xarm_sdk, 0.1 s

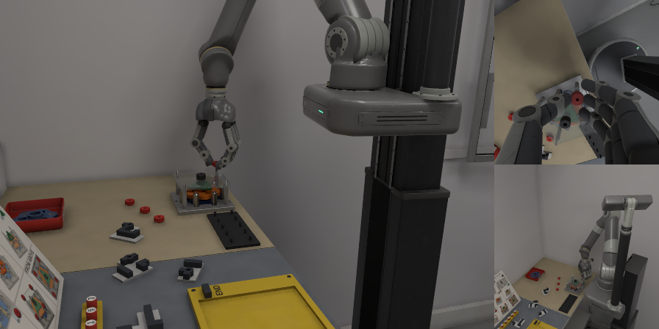R 369 -211 109, 0 0 -100, -94 34 0, 19, tips 0 -21 175, 30 16 176, 0 22 178, -30 16 177. Base. Camera 500 1081 467, -16 -95 -28, -99 16 2
arm.set_servo_cartesian([368.7, -210.9, 108.6, 179.9, 0.2, -110.1])
arm.set_gripper_position(108)
arm.move_thumb(0.0, -20.9, 175.2)
arm.move_index(30.3, 16.0, 176.2)
arm.move_middle(0.0, 21.8, 177.9)
arm.move_ring(-30.3, 15.6, 176.7)
base.move(0.0, 0.0, 0.0)

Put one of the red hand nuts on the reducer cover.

arm.set_servo_cartesian([368.8, -210.7, 105.4, 179.9, 0.2, -110.2])
arm.set_gripper_position(28)
arm.move_thumb(0.0, -14.7, 172.7)
arm.move_index(30.3, 15.7, 176.1)
arm.move_middle(0.0, 12.1, 174.9)
arm.move_ring(-30.3, 16.0, 176.9)
base.move(0.2, -0.1, 0.0)
